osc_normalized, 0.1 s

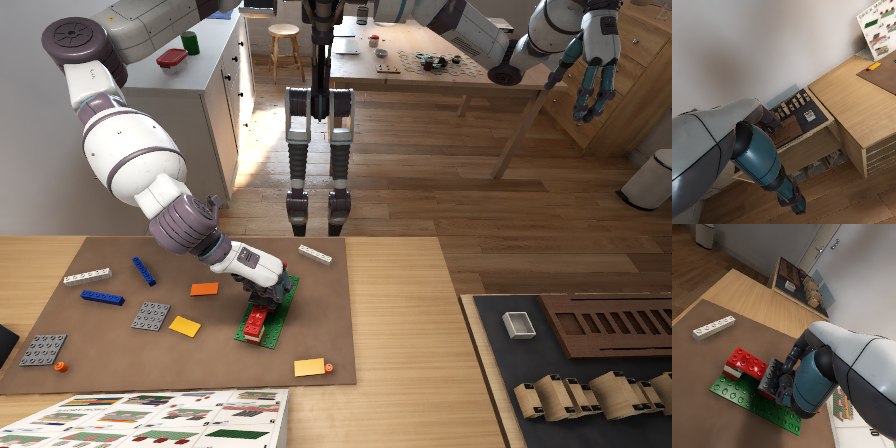R 758 -145 85, 1 2 -100, 28 96 2, 0, tips 24 46 133, 27 71 135, 9 55 92. L 455 544 412, 0 0 -100, -100 0 0, 119, tips 21 13 152, 30 -130 154, 6 -130 154. Base. Camera 1140 -51 748, -66 9 -74, 6 100 6

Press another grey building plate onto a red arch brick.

[-0.001, -0.005, 0.028, 0.000, 0.000, 0.000, 1.00, 0.000, 0.000, 0.000, 0.000, 0.000, 0.000, 0.000, 0.000, 0.000, 0.000, 0.000, 0.000, 0.000, 0.000, 0.000, -1.00, 0.000, 0.000, 0.000, 0.000, 0.000, 0.000, 0.000, 0.000, 0.000, 0.000, 0.000, 0.000]
